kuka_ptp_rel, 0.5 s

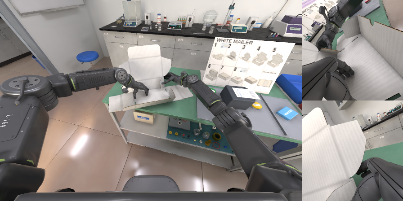R joints 58 23 -50 49 119 -39 5, 706 -79 852, -2 95 -33, 100 2 0, 81, tips 13 -7 103, 18 89 104, 4 89 105, -11 90 102, -23 87 86. L joints 91 32 -105 81 111 -41 -29, 580 64 814, 1 0 -100, -38 93 -1, 63, tips 12 -1 105, 17 -76 106, 3 -79 105, -10 -80 102, -23 -79 90. Torso joints 604. Base. Head 0 48. Camera 129 -1 1273, 67 0 -74, 0 -100 0

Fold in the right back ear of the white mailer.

R: PTP_REL {A1 -1.45, A2 1.26, A3 -0.34, A4 4.21, A5 -0.33, A6 0.61, A7 1.63}
R: GRIP(56.5)
R: SET_thumb({thumb_x 0.0, thumb_y 5.3, thumb_z 0.5})
R: SET_index({index_x -0.1, index_y -16.5, index_z 1.0})
R: SET_middle({middle_x 0.0, middle_y -15.1, middle_z 0.0})
R: SET_ring({ring_x 0.1, ring_y -16.7, ring_z 0.0})
R: SET_little({little_x 0.0, little_y -10.9, little_z 4.6})
L: GRIP(64.4)
